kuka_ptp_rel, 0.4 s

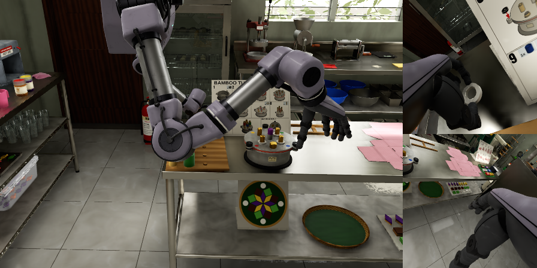R joints 11 30 122 48 -92 -12, 481 -310 413, 0 0 -100, 82 57 0, 96, tips 15 -12 123, 26 105 124, 5 106 125, -16 106 122, -40 102 103. L joints -27 27 71 -14 -55 119, 143 591 47, 0 1 -100, 17 -98 -1, 20, tips 15 -22 109, 23 -69 109, 5 -44 66, -12 -41 59, -27 -38 54. Torso joints 706. Base. Camera 209 -1125 806, -2 90 -43, 100 3 0

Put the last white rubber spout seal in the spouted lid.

L: PTP_REL {A1 1.18, A2 -1.62, A3 14.85, A4 0.09, A5 -15.47, A6 -4.17}
L: GRIP(5.2)
L: SET_middle({middle_x 0.0, middle_y -1.0, middle_z -1.5})
L: SET_little({little_x 0.0, little_y -1.0, little_z -1.4})
